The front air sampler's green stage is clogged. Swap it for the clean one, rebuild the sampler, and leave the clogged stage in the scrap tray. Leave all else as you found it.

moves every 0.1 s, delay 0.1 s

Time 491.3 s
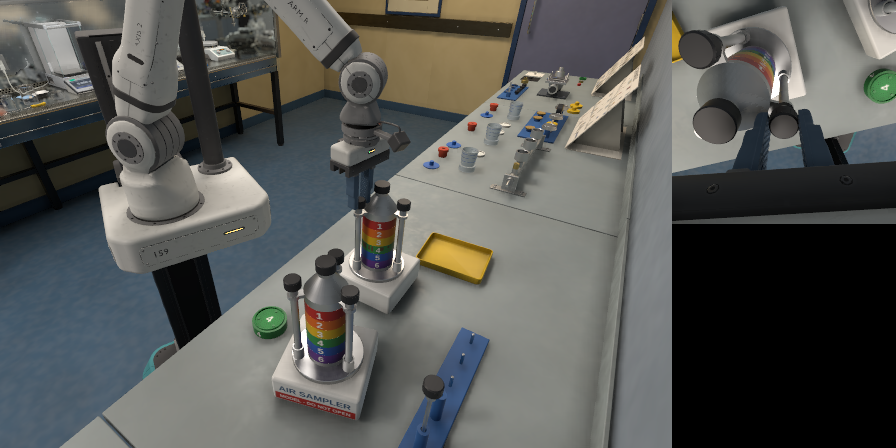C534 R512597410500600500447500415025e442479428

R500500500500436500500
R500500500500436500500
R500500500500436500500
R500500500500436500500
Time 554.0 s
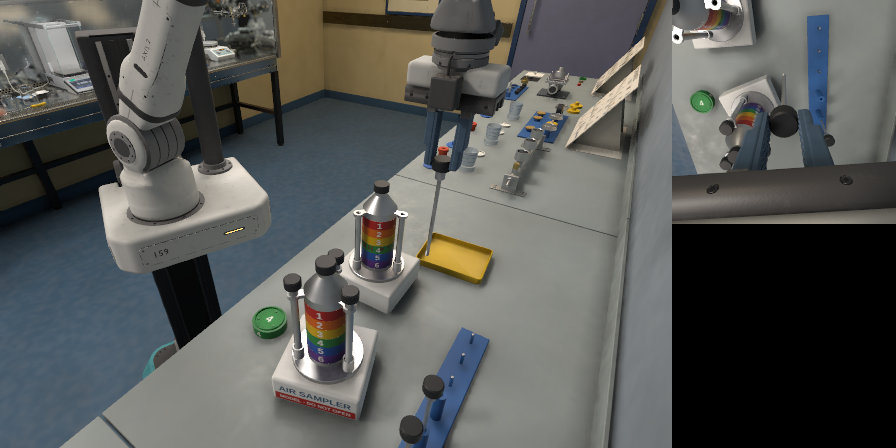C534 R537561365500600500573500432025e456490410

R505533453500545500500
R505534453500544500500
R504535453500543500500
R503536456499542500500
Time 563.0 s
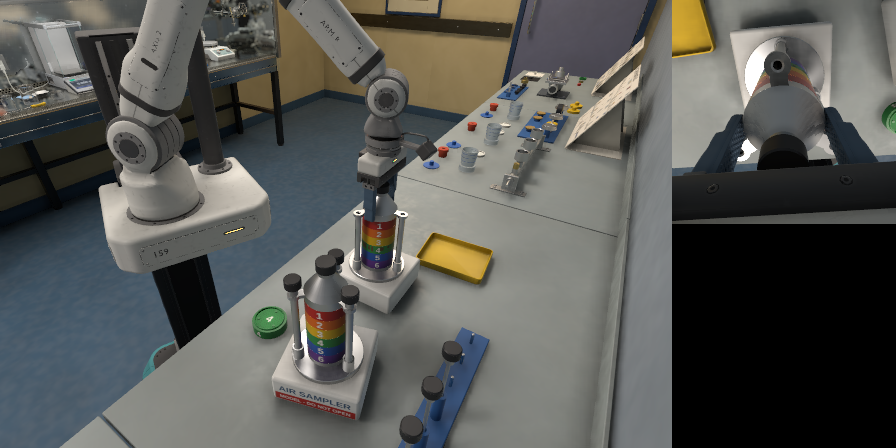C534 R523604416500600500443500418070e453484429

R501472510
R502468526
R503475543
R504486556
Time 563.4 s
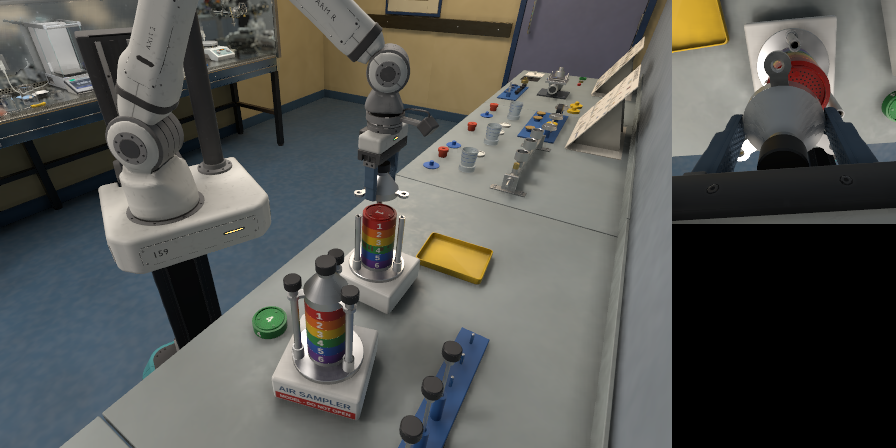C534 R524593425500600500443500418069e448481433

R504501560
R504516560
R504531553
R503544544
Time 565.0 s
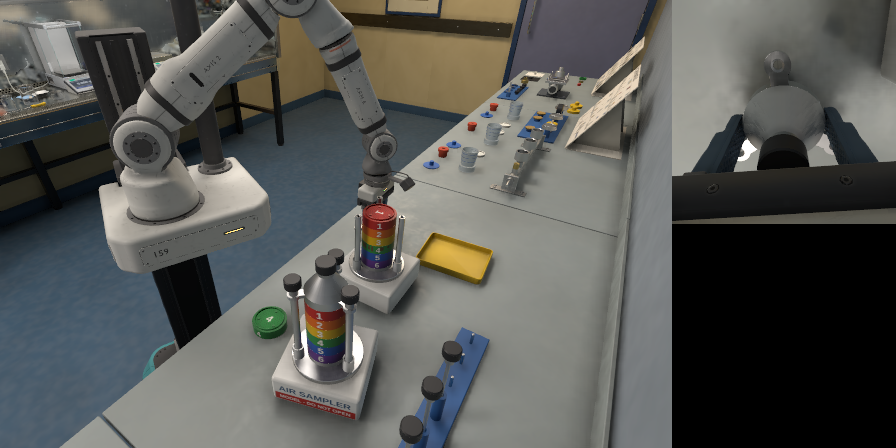C534 R527646464500600500443500418069e480508454

hold
R499506500
R499513500
R500515500
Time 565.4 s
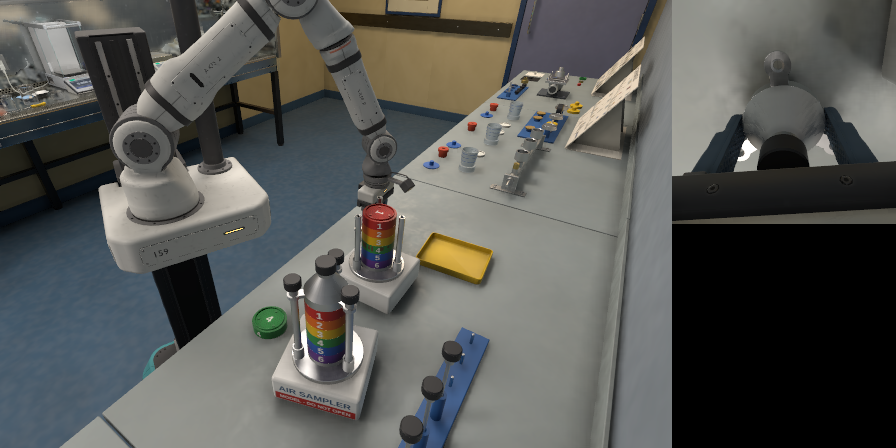C534 R527649464500600500443500418069e482509455

R501511500
R500508500
R499507500
hold
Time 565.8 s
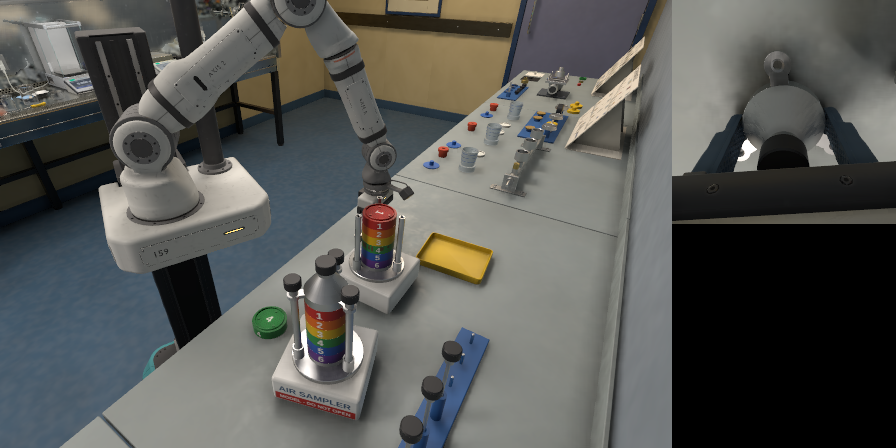C534 R527653464500600500443500418070e484512455

hold
R500500500
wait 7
R500499500500500500514
R500500500500500500513
hold
hold
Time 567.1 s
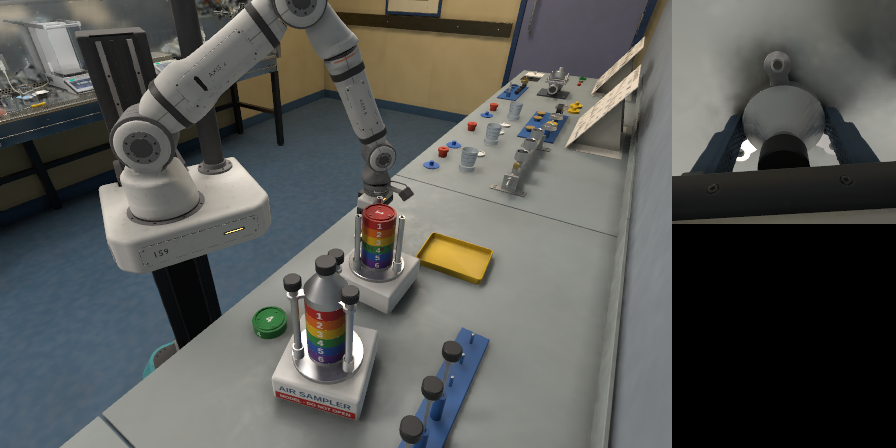C534 R527653464500600500443500418080e484512455

hold
R500494500
R500484500
R500473500
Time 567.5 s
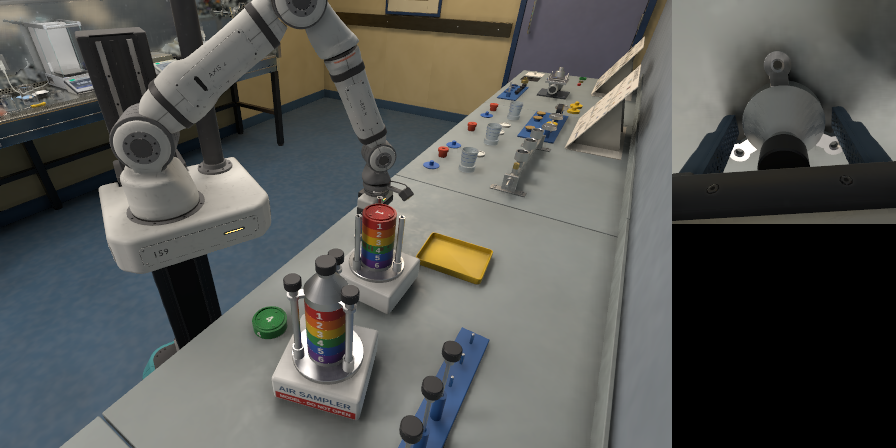C534 R527651464500600500443500418082e483510455

R499465500
R499460500
R500457499
R500452495
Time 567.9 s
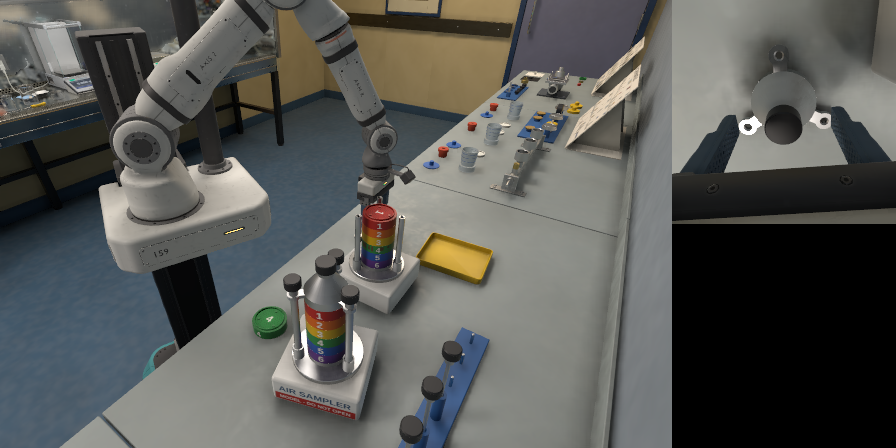C534 R527637464500600500443500418082e474500453

R500446489
R499443483
R498444479
R498447473
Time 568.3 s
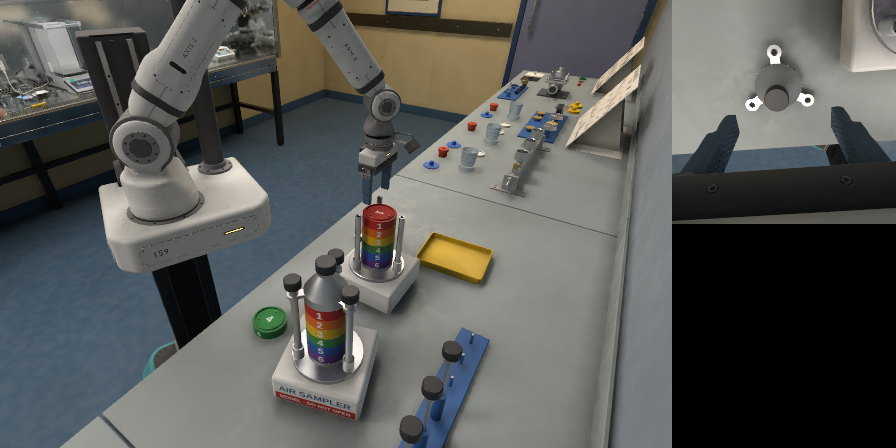C534 R527615459501600500443500418082e461489447

R498451466
R498460457
R497471450
R497484445500501501500
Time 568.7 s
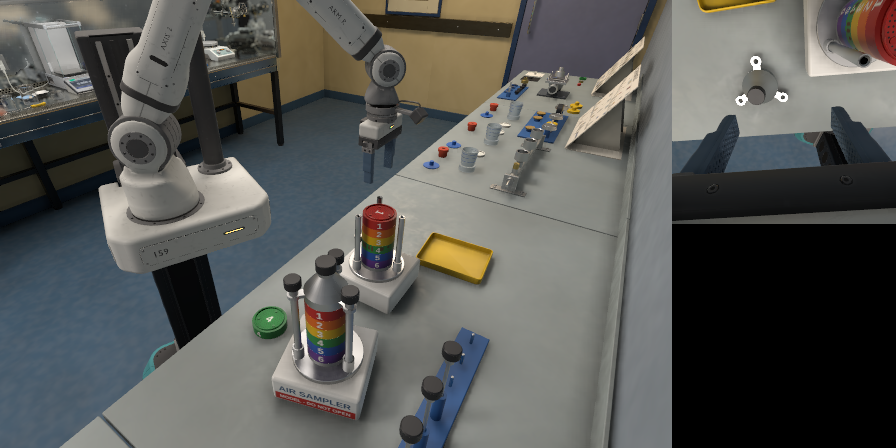C534 R525597444500600500443500418082e450482439

R497494442
R497502446
R497508454
R498512469
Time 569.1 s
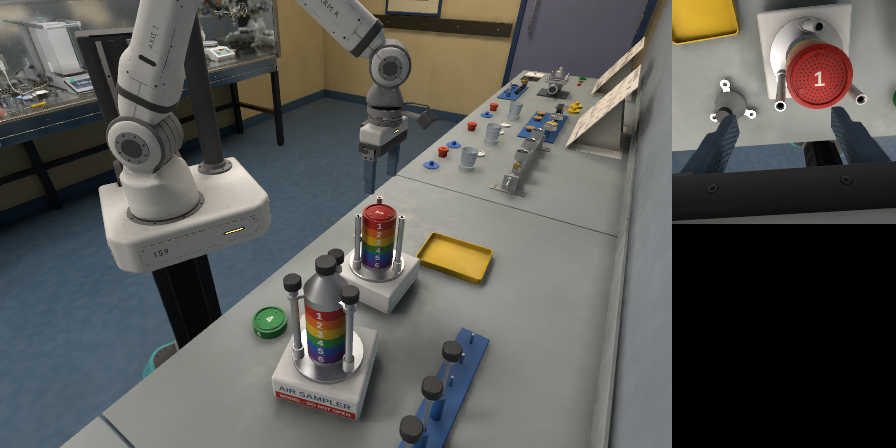C534 R524595422500600501442500418082e449482431

R499514483
R500511494
hold
hold
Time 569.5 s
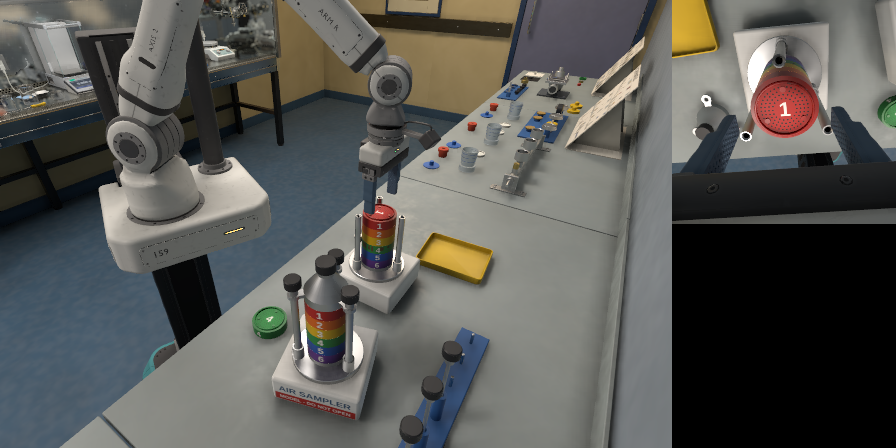C534 R523600416500600500443500418082e452484429

hold
R499508500
R499518500
R499526500
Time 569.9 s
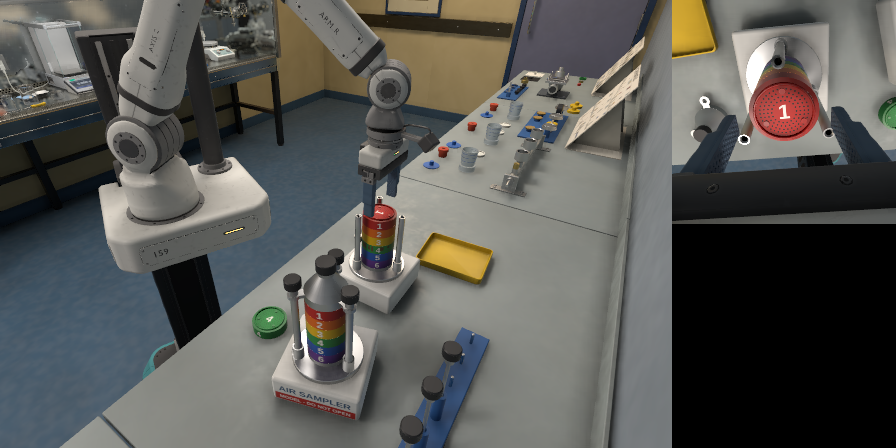C534 R523603416500600500443500418082e453484429

R500528500
R500529500
R500528500
R500522500
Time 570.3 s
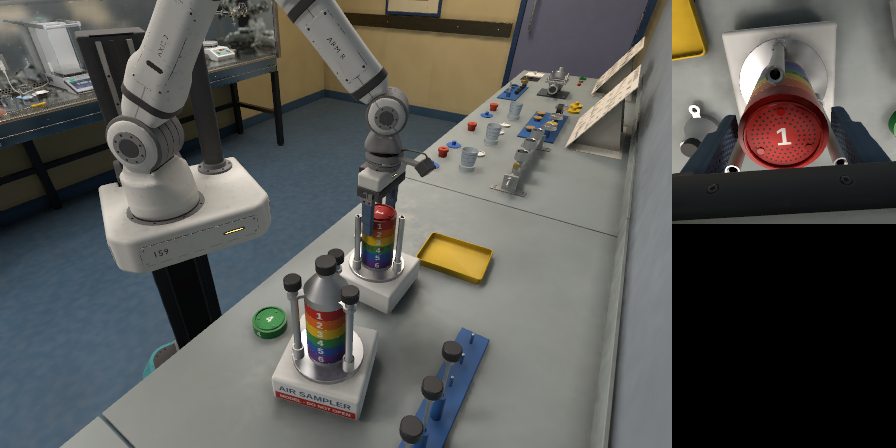C534 R523614416499600500443500418082e460489427

R499515500
R500507500
R500503500
hold
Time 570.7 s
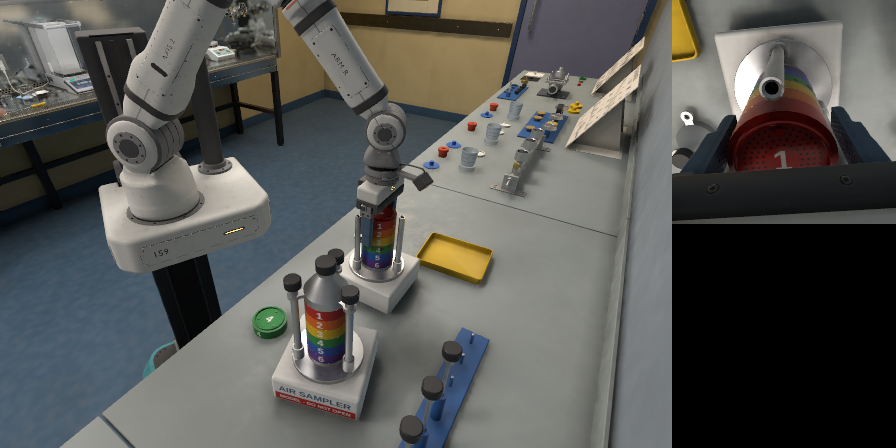C534 R523619416500600500443500418082e463490427

hold
hold
R500500500500500500482
hold
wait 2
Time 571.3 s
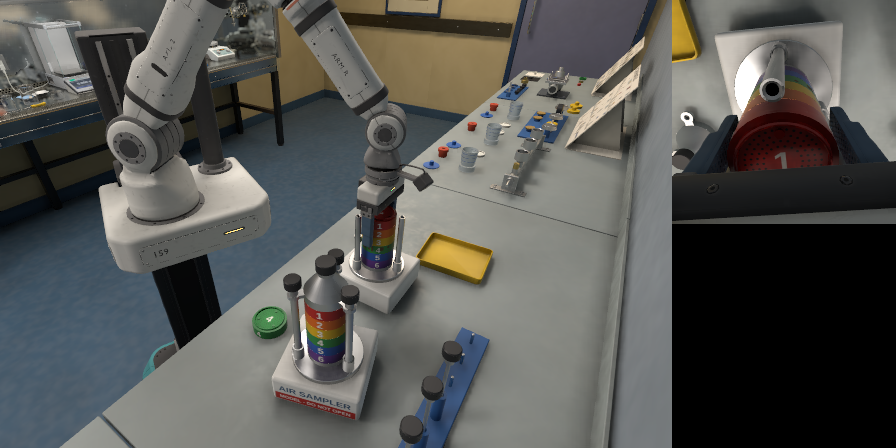C534 R523619416500600500443500418071e463490427

hold
hold
R500494500
R500483500500500500492
R500471500
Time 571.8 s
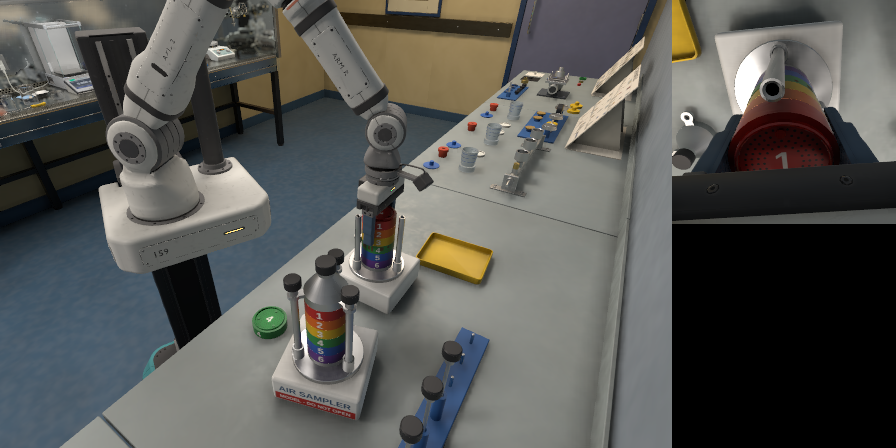C534 R523618416499600500443500418070e461489427

R499462501
R500458500
R501456499
R503460494
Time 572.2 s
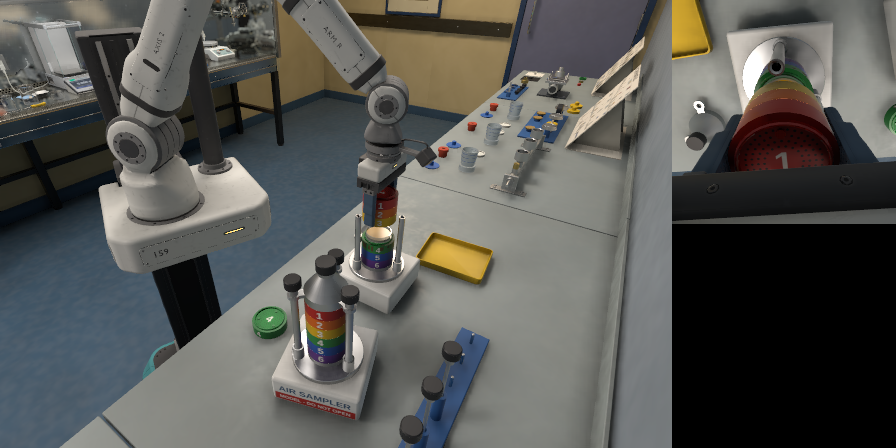C534 R523603416500600500443500418070e452484429

R506466487
R512481475
R517498462
R521514452
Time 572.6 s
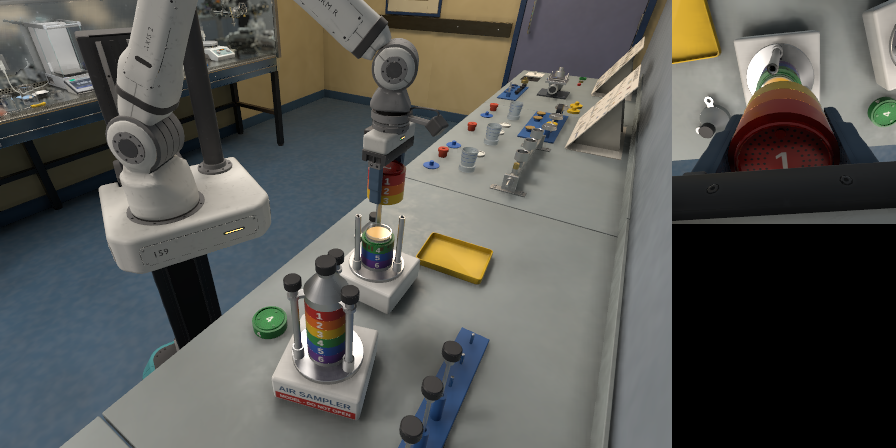C534 R526591409500600500442500418070e452484426

R523521447
R522528449
R520536455499500499500
R516546464
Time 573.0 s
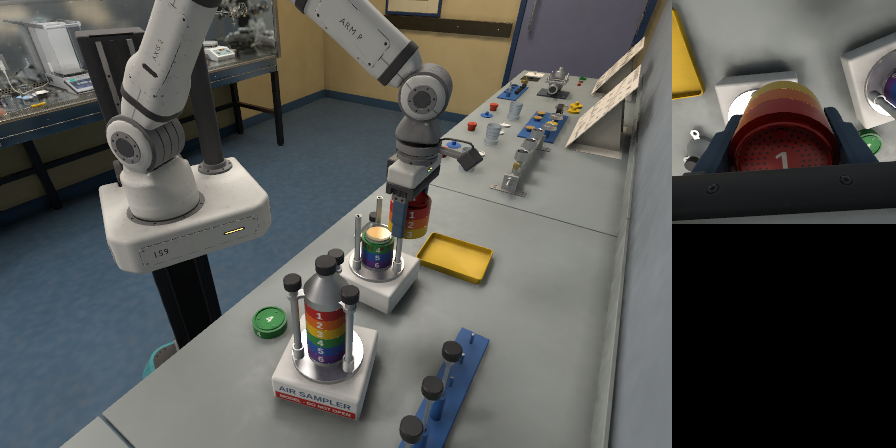C534 R535601388499600501442500418070e464494415

R512554475
R507560485
R503562494
R500558498
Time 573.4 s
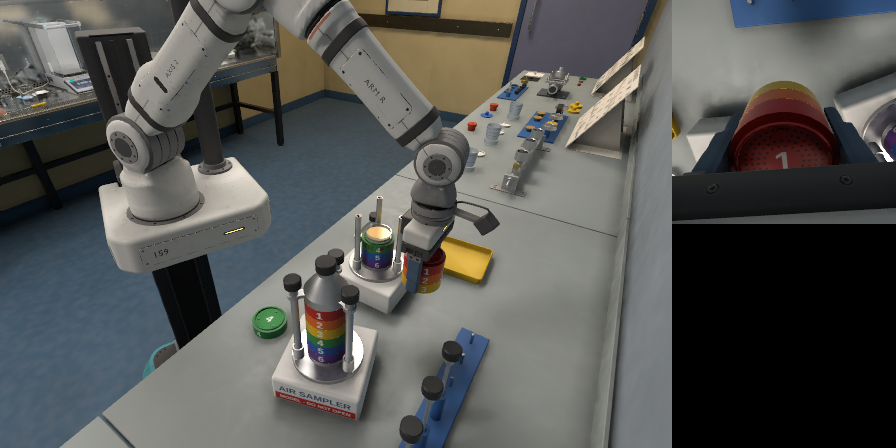C534 R539623379499600500443500418070e475507407

R499551501
R500540501
R500527501
R500515501
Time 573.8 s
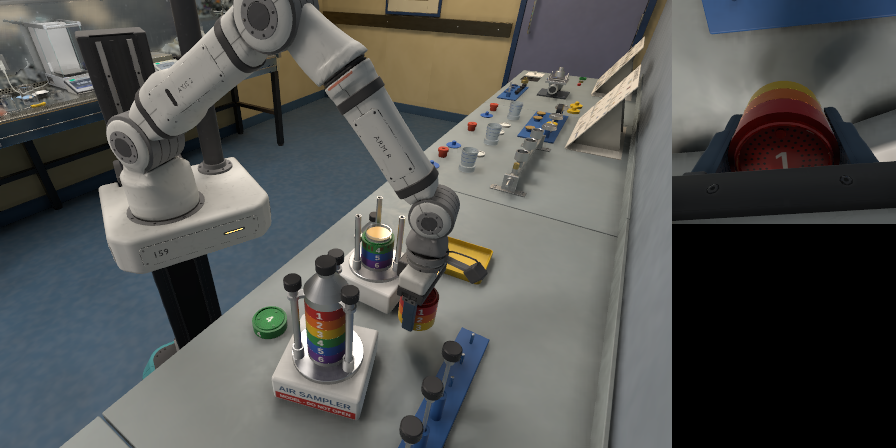C534 R539643378500600500443500418070e482517404

hold
hold
hold
hold
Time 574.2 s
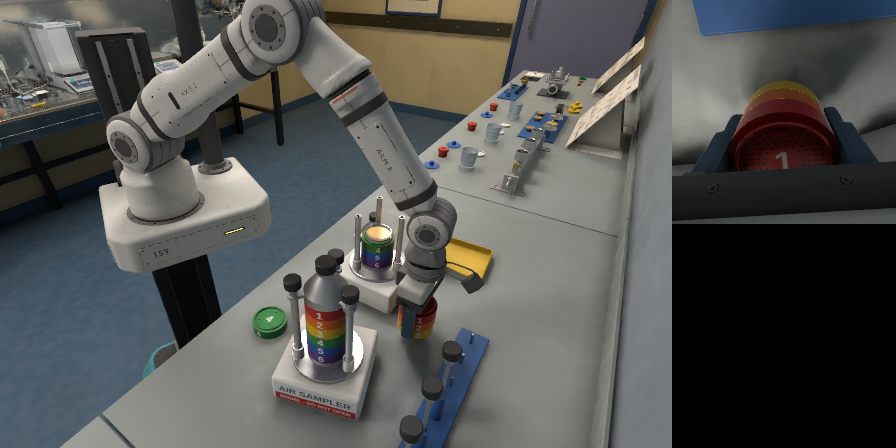C534 R539646379500600500443500418070e483518404

R500506500
R500513500
R499515500
R499511500
R499507500
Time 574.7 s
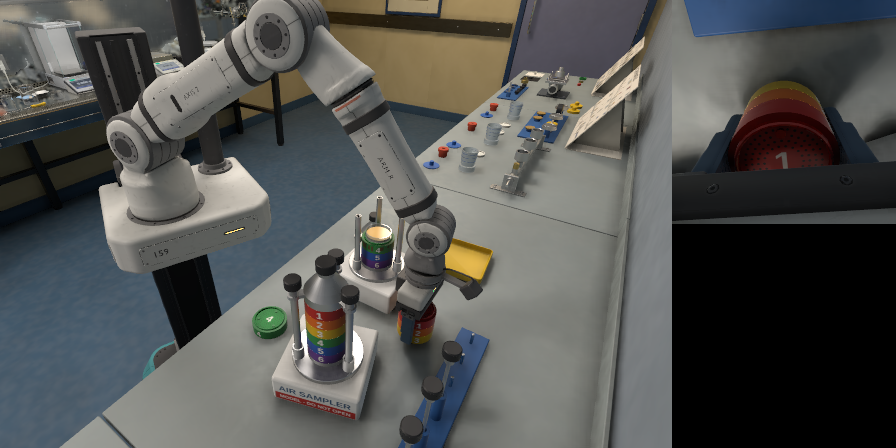C534 R539650379500600500443500418070e485521403

R500506500
hold
hold
R500502500500500500514
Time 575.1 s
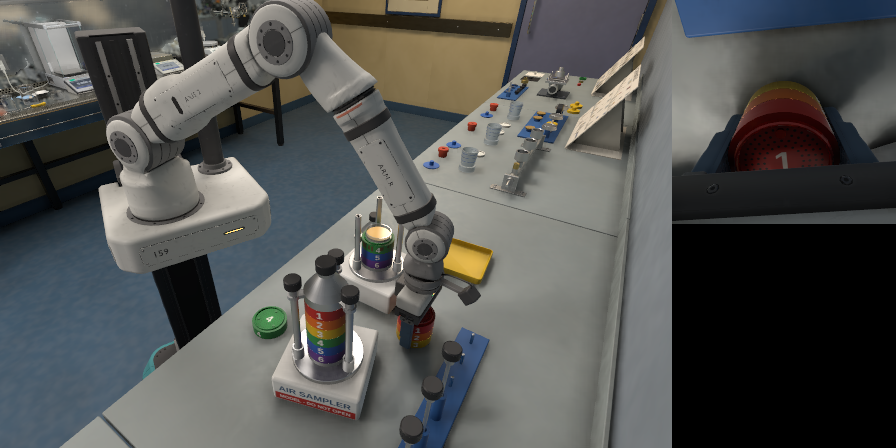C534 R539652379500600500443500418070e485522403

R500502500500500500509
hold
hold
R500498500
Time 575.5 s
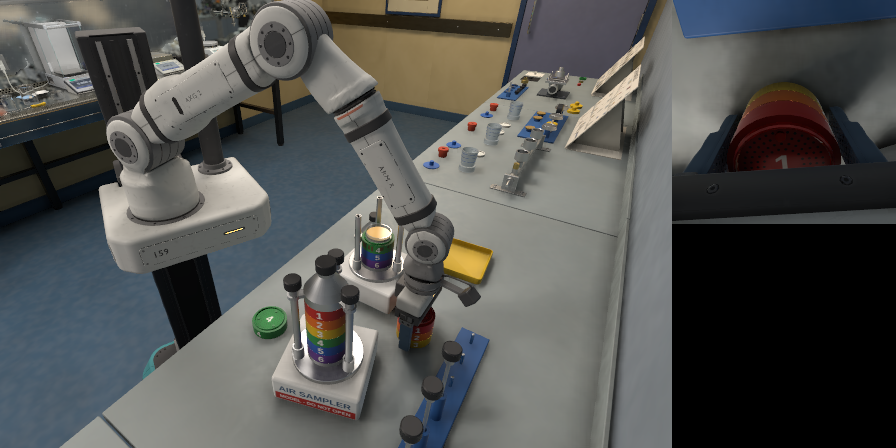C534 R539653379500600500443500418079e485522403

R500488500
R500477500
R499465500
R499459501
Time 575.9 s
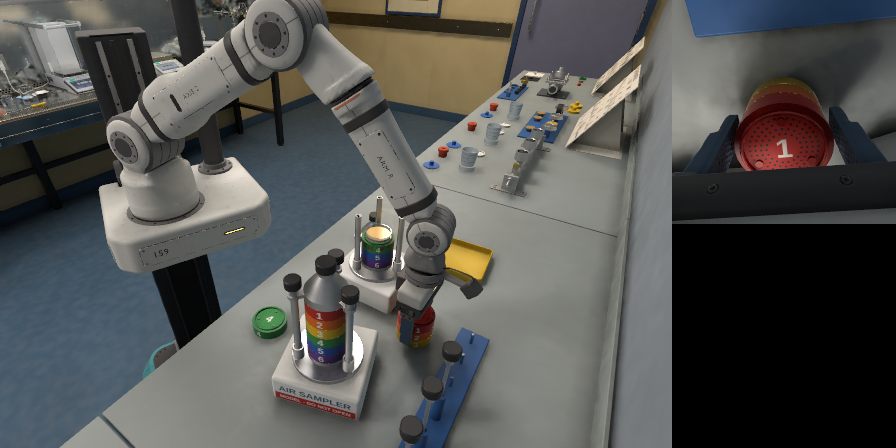C534 R539645379500600500443500418079e482517404

R500453501
R500448502
R498443505
R495440510
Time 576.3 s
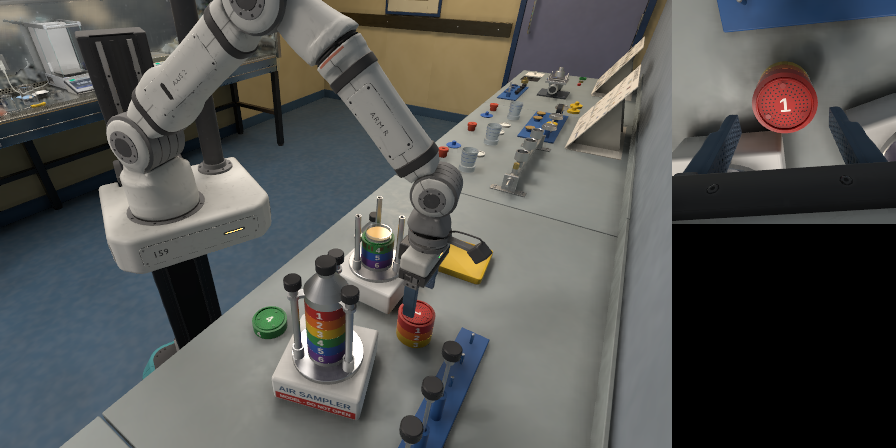C534 R539624379500600500443500418079e474505408

R493439517
R490442523
R486449532
R482459541
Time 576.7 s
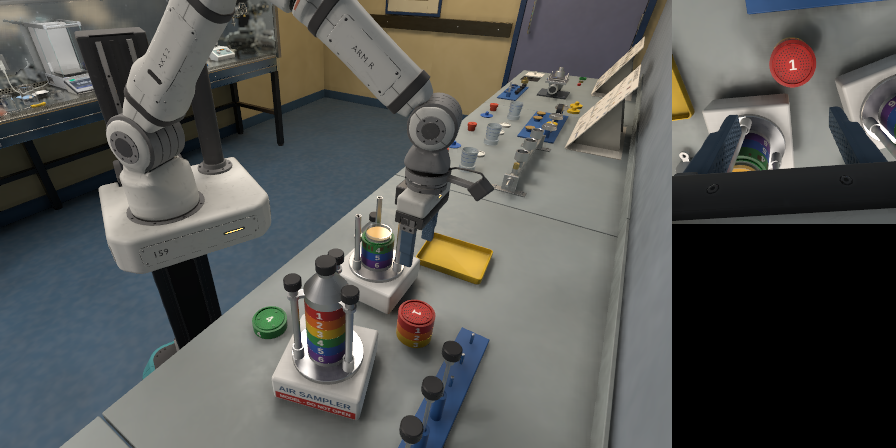C534 R535601388500600500442500418079e462492416

R479474550
R477488554
R478501549
R482509540
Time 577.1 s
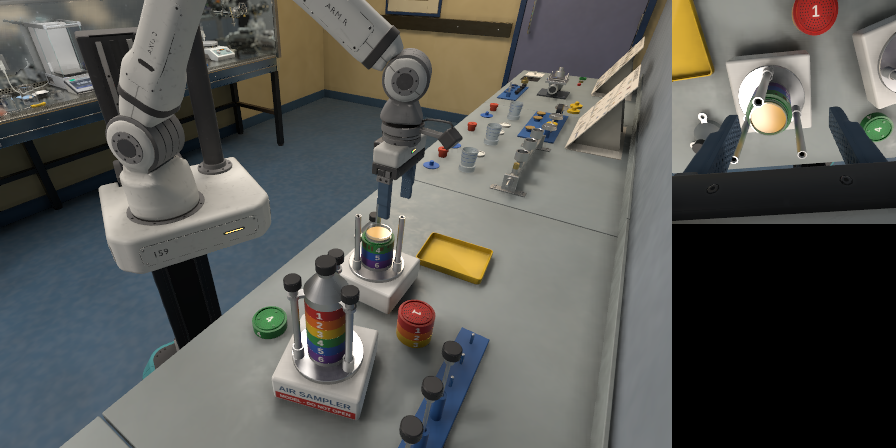C534 R526594409500600499442500418079e451484427

R488514525
R495514513
R499509504
R500504501
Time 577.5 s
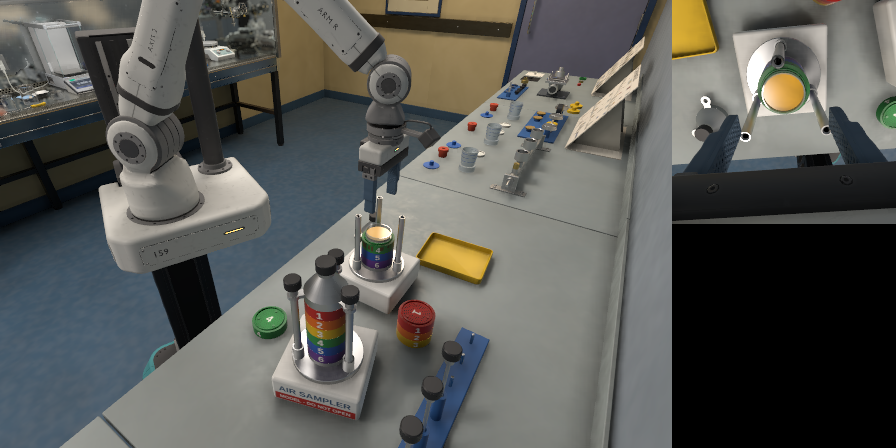C534 R523599416500600500442500418079e451483429

hold
hold
hold
R499508500500500500487
R499517500
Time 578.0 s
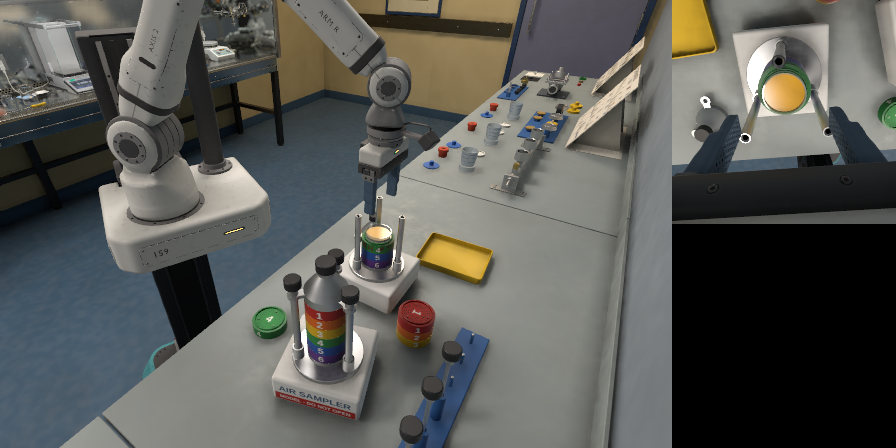C534 R523600416500600500443500418076e452484429

R499525500
R500528500
R500529500
R500528500
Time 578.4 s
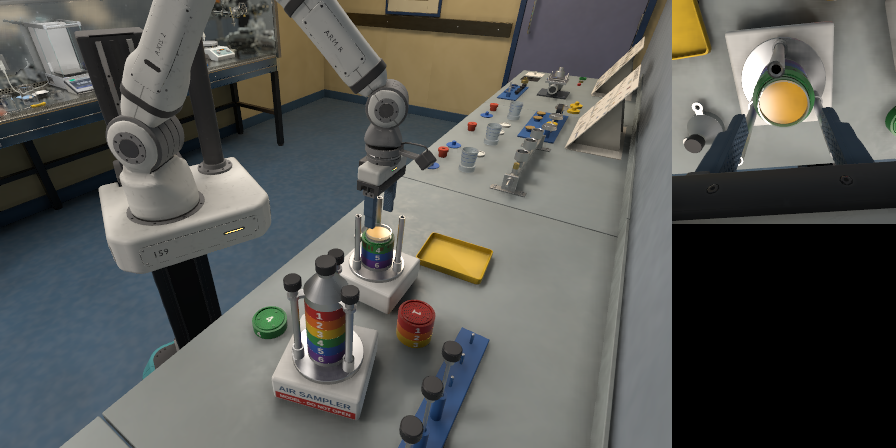C534 R523611416500600500443500418066e458487428

R500522500
R499516500
R500507500
R500503500
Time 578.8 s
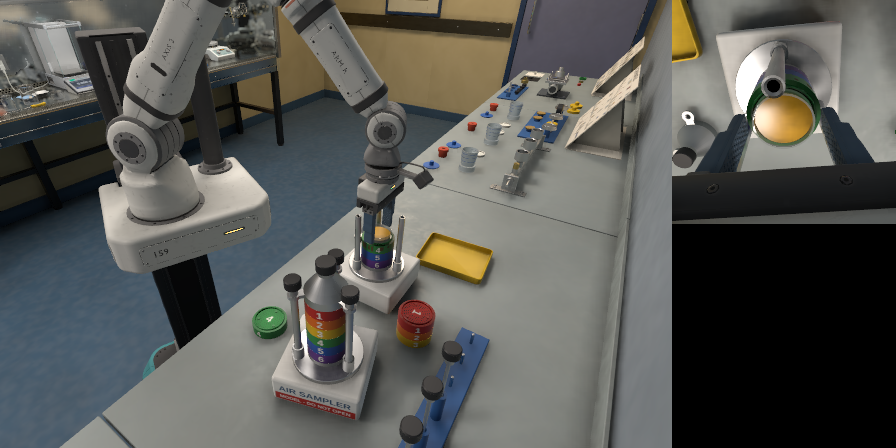C534 R523619416500600500443500418066e463490427

hold
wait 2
R500499500500500500486
hold
hold
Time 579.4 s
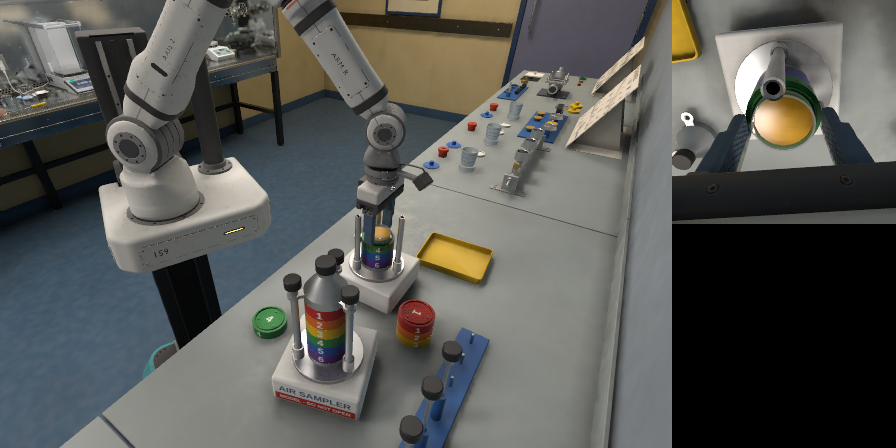C534 R523619416500600500443500418058e463490427

hold
R500494500
R500484500500500500496
R500473500
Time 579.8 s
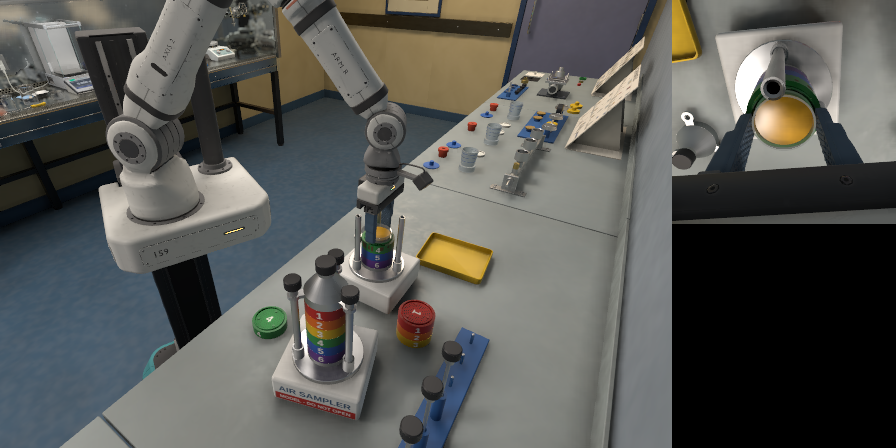C534 R523617416500600500443500418054e461489427

R499465500
R499460500
R499457500
R494458497
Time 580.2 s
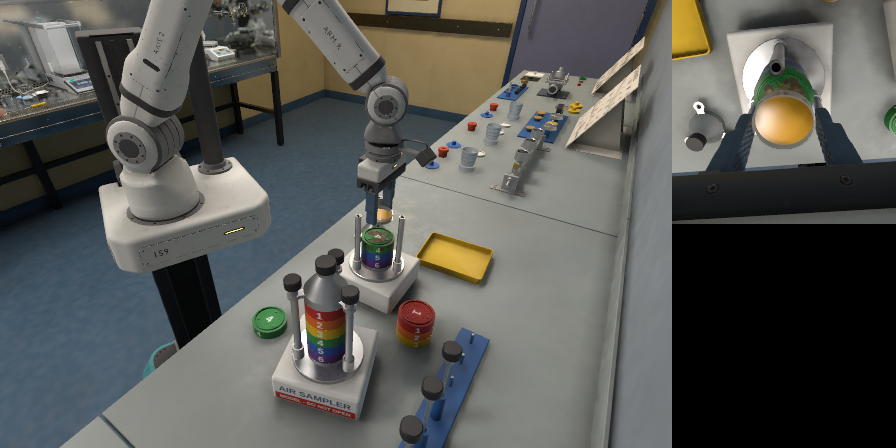C534 R523603416500600500443500418054e452483429

R485462492
R472475484
R460492477
R452509473
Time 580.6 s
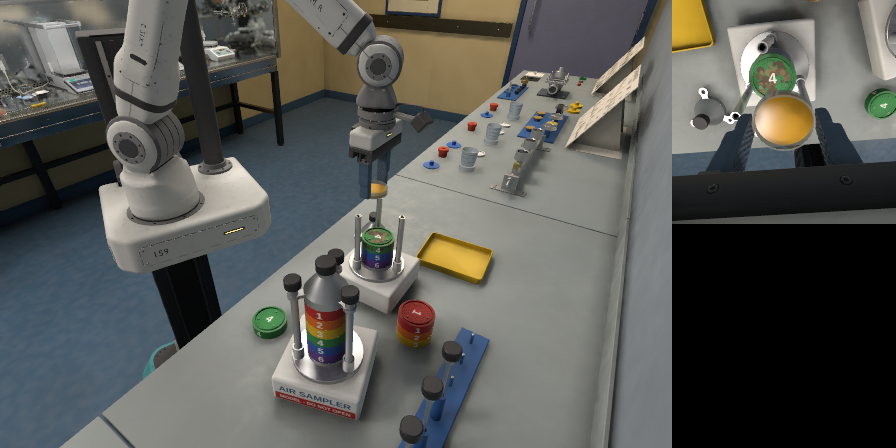C534 R515590411500600500443500418054e439478429

R450519472
R450523472
R450524472
R450525472
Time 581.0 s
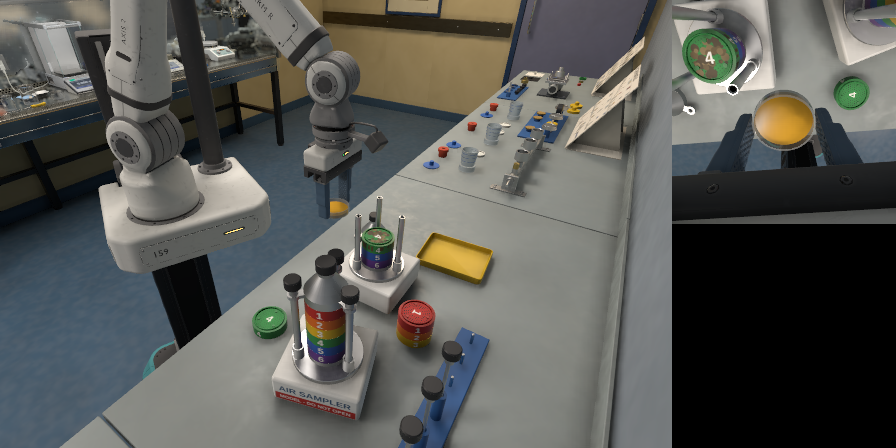C534 R495597400500600500443500418054e431476426

R451527472
R454532474
R459539477
R468547482
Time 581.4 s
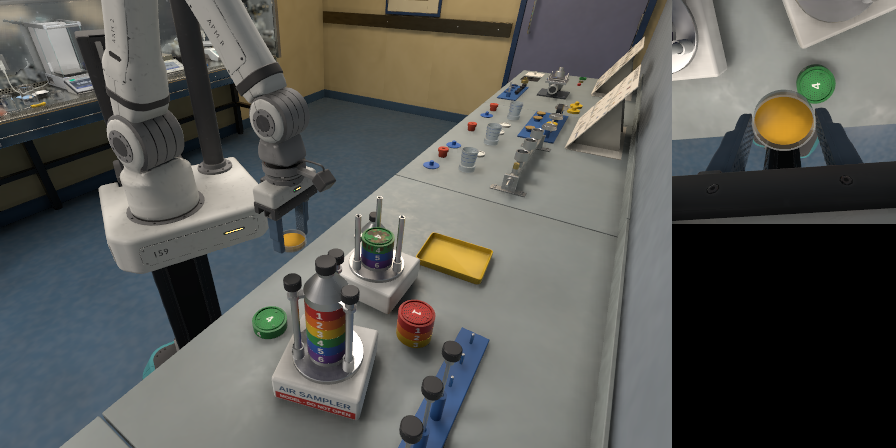C534 R476609390500600500443501418054e430477420

R478554487
R488555493
R495550497
R498538499
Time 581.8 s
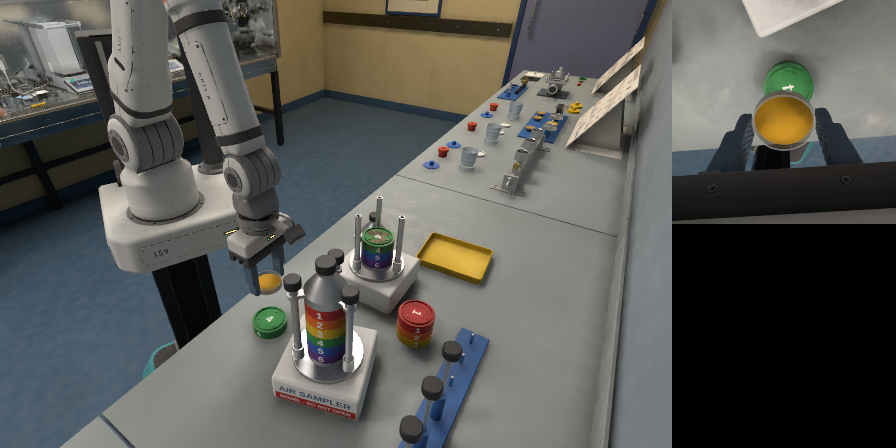C534 R467630385500600500443500418054e445486404

R499526500
R500515500
hold
hold
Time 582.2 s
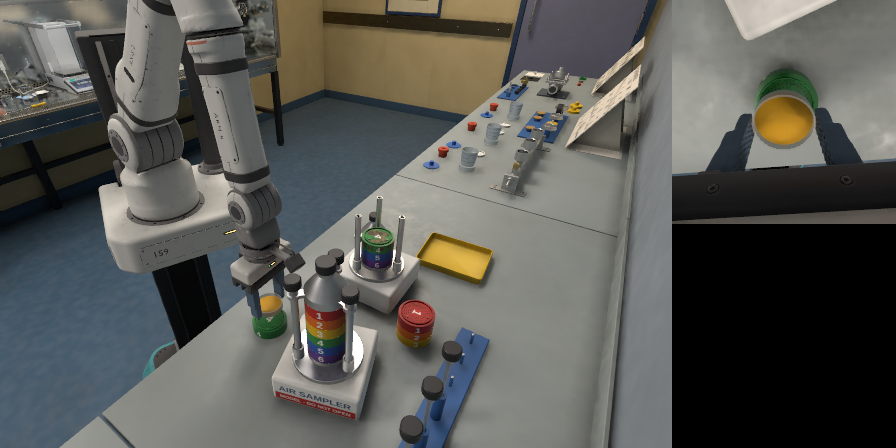C534 R467640385500600500443500418054e451491399

hold
R500500500
R500501500
R498507500
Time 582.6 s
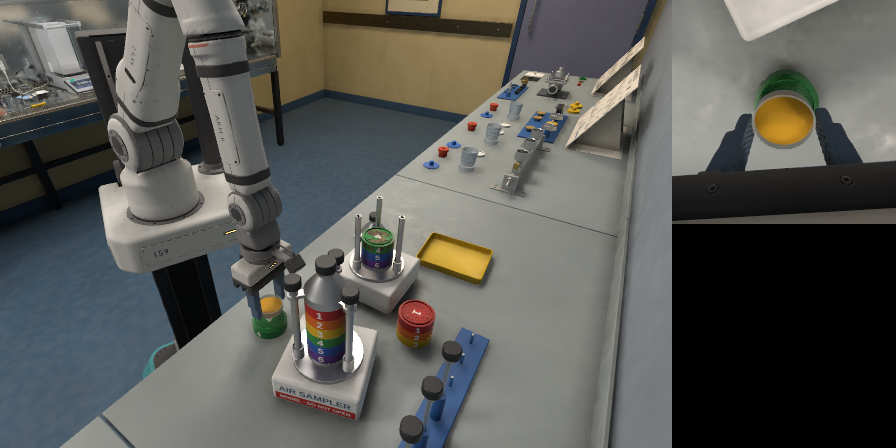C534 R467640385500600500443500418054e451491399

R497512500
R497514500
R499512499
R500509500
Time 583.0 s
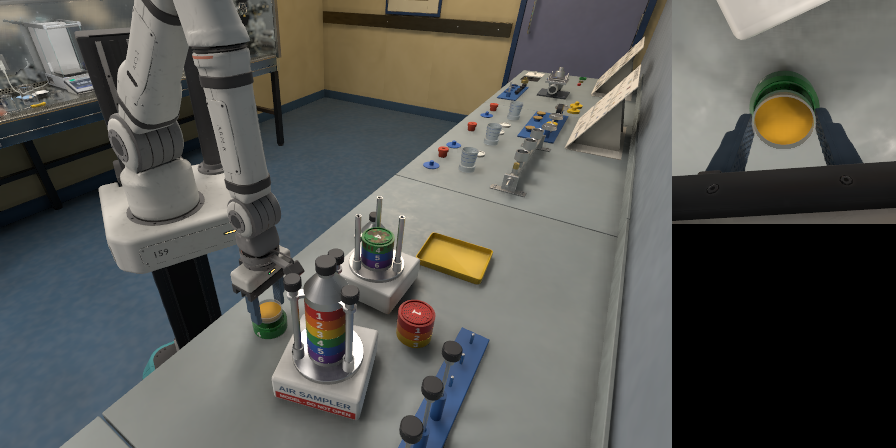C534 R466645385500600500443500418054e455495396

R500507500
R500504500
hold
hold
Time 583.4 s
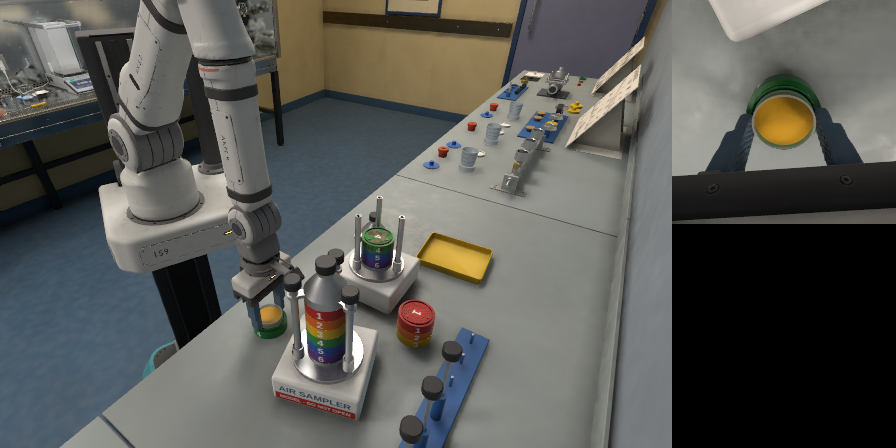C534 R467647385500600500443500418054e456497395

R500500500
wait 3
R500500500500500500527
hold
hold
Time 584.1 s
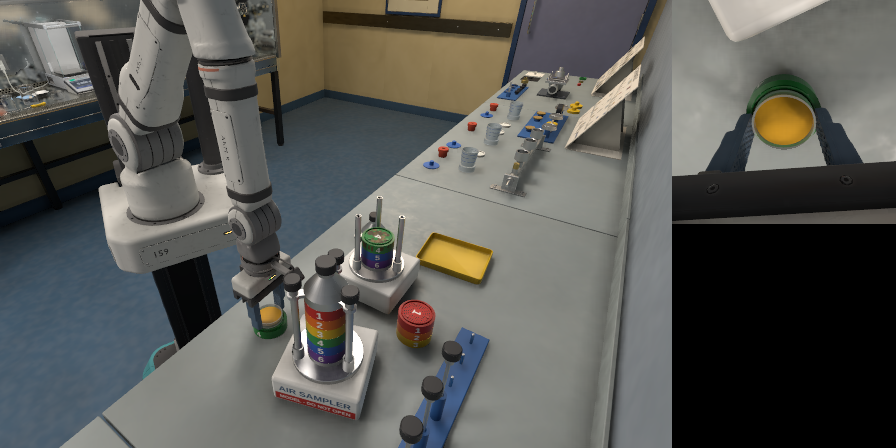C534 R467647385500600500443500418059e456497395

hold
hold
hold
R500496500
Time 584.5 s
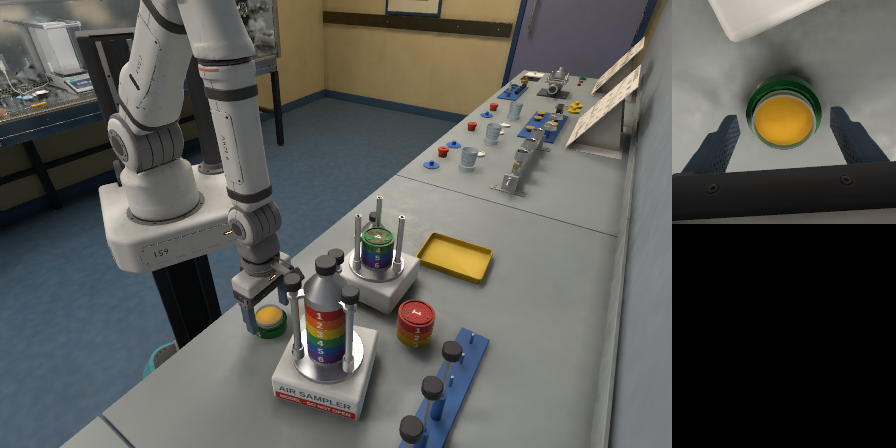C534 R467647385500600500443500418081e456497395

R500486500
R502472502
R509457505
R517448510
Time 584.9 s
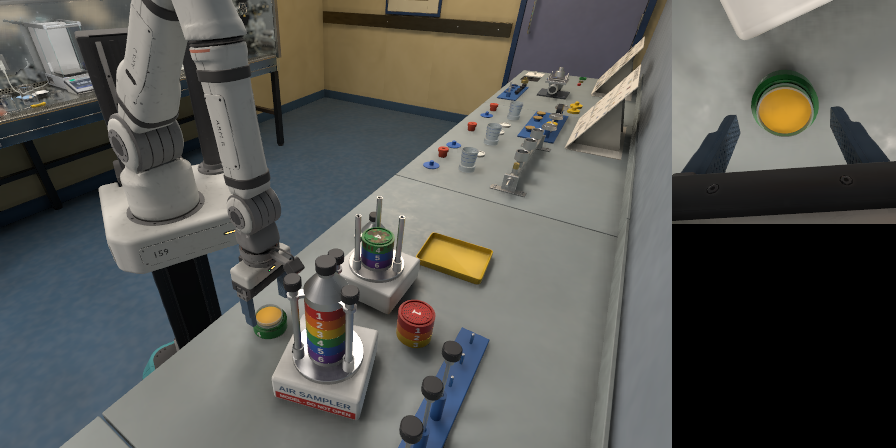C534 R468637386500600500443500418081e449489402

R526446514
R532448518
R537451520
R539453521
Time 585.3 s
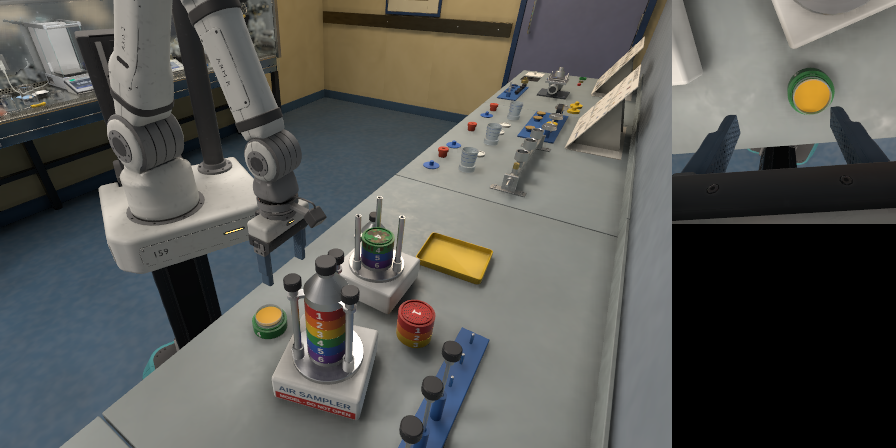C534 R480616392500600499443499418081e437479418

R541455522
R543458524
R546464526
R550472527
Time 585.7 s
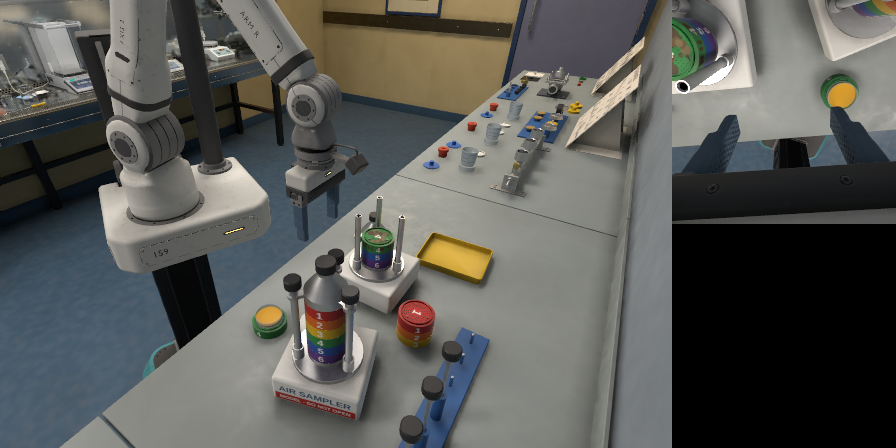C534 R497599402500600499443499418081e434477426

R553483529
R552494529
R547504526
R536511520
